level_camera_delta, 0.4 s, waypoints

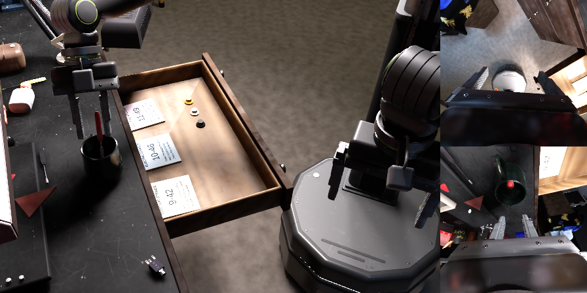R -230 578 631, 9 86 -51, 98 0 18, 37. L 221 512 410, 0 100 0, -91 0 41, 110. Camera 807, 0 70 71, 100 0 0

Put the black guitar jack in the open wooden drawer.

R497441516506490501500 L500500500500500500500
